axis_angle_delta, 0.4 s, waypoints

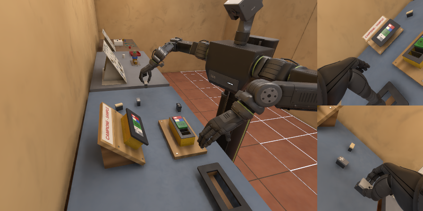R 388 -382 111, 0 0 -100, 93 -36 0, 16, tips 13 24 104, 20 53 105, 6 53 105, -9 34 48, -18 34 43. L 500 280 172, 0 0 -100, -91 41 0, 81, tips 13 10 103, 18 -89 104, 3 -90 105, -11 -90 102, -24 -88 86. Base. Camera 888 514 539, -49 -71 -51, -84 54 4

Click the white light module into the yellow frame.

right position: 0.6 8.0 1.5; rotation: 0.01 0.02 1.00 16.2; gripper: 0.1; thumb: 0.2 2.1 -0.8; index: -0.1 -0.9 -0.3; middle: -0.1 -1.0 -0.4; ring: 0.0 0.1 -0.1; little: 0.0 0.1 0.0
base: 0.0 0.0 0.0
